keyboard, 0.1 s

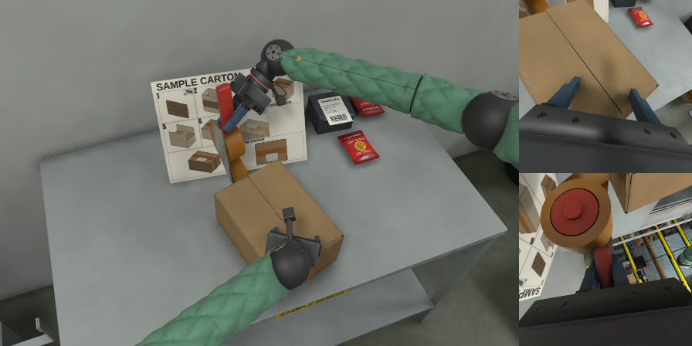R -73 851 799, -63 59 -50, 52 -16 -84, 22. L 101 961 539, 17 70 70, 97 0 -23, 88. Base. Camera 1110, 1 80 60, 100 -2 0

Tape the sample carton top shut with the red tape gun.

R> d1 x22
